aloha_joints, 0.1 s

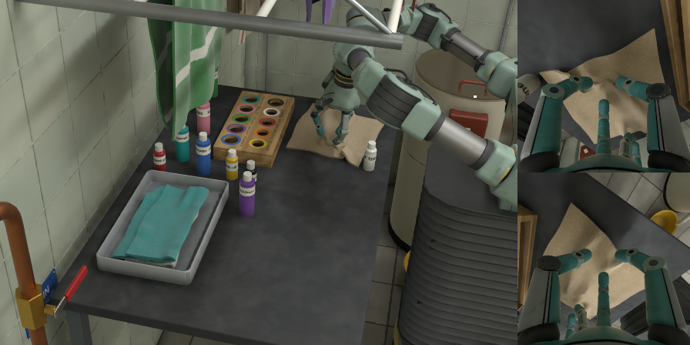R joints 104 38 -84 98 -126 123 17, 522 -197 46, 12 0 -99, -99 -1 -12, 40, tips 0 -29 146, 23 14 146, -24 13 146. L joints 118 5 -105 81 -98 98 42, 521 -29 46, 12 1 -99, 99 1 12, 39, tips 0 29 147, 23 -14 146, -23 -13 146. Torso joints 54. Base. Camera 341 1556 1027, 19 -80 -57, -97 -25 3
[2.054, 0.091, -1.838, 1.412, -1.705, 1.709, 0.729, 0.28, 0.000, 0.029, 0.147, 0.023, -0.014, 0.146, -0.023, -0.013, 0.146, 1.821, 0.669, -1.475, 1.713, -2.197, 2.149, 0.304, 0.28, 0.000, -0.029, 0.146, 0.023, 0.014, 0.146, -0.024, 0.013, 0.146, 0.054, 0.000, 0.000, 0.000]

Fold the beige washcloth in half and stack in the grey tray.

[2.057, 0.088, -1.840, 1.412, -1.709, 1.708, 0.733, 0.35, 0.000, 0.033, 0.146, 0.029, -0.017, 0.146, -0.029, -0.016, 0.146, 1.824, 0.666, -1.474, 1.715, -2.201, 2.148, 0.309, 0.35, 0.000, -0.033, 0.146, 0.029, 0.016, 0.146, -0.029, 0.016, 0.146, 0.054, 0.000, 0.000, 0.000]
